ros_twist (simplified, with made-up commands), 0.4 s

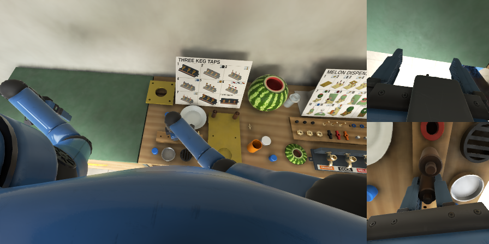R 394 80 60, 0 0 -100, -96 -27 0, 27. L 375 637 238, 0 0 -100, 0 -100 0, 94. Base. Camera 89 6 954, 40 4 -91, 9 -100 0

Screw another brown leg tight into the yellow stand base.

right_twist: {linear: {x: 0.001, y: 0.000, z: 0.047}, angular: {x: 0.00, y: 0.00, z: 0.00}}
right_gripper: {position: 0.022}
left_twist: {linear: {x: 0.000, y: 0.000, z: 0.000}, angular: {x: 0.00, y: 0.00, z: 0.00}}
left_gripper: {position: 0.094}
cmd_vel: {linear: {x: 0.000, y: 0.000}, angular: {z: 0.000}}
